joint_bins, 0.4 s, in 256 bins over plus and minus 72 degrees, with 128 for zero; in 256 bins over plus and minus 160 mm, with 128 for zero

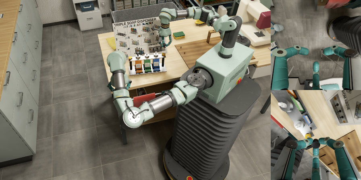R joints 93 29 -88 87 -126 115 -64, 549 -146 196, 0 0 -100, -10 -99 0, 19, tips 0 -18 146, 15 8 145, -16 9 145. L joints 97 84 -65 116 -146 161 -126, 321 460 314, 0 0 -100, 0 -100 0, 44, tips 0 30 132, 26 -15 133, -26 -15 133. Torso joints 432. Base. Camera -349 936 1231, 51 -44 -74, -69 -73 -4

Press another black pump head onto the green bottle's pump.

130 101 126 94 130 126 123 7 128 129 127 128 127 127 129 128 127 128 128 128 128 128 128 128 78 128 128 128 128 128 128 128 128 128 128 128 128 128
